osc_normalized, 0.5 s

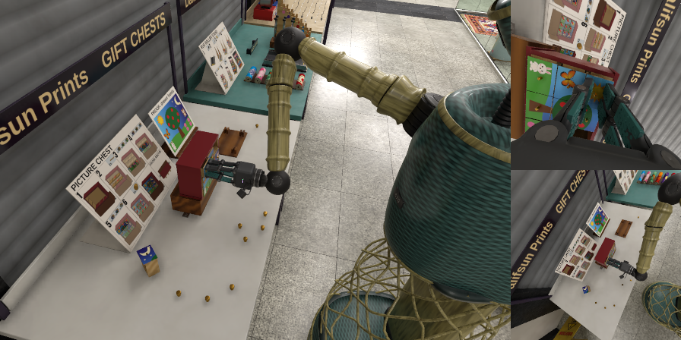R 734 -238 203, 97 -23 0, 0 0 100, 20. Base. Camera 621 647 987, -3 -75 -66, -100 0 5

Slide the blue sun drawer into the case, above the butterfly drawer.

[0.058, -0.009, 0.001, 0.000, 0.000, 0.000, 0.65, 0.000, 0.000, 0.000]
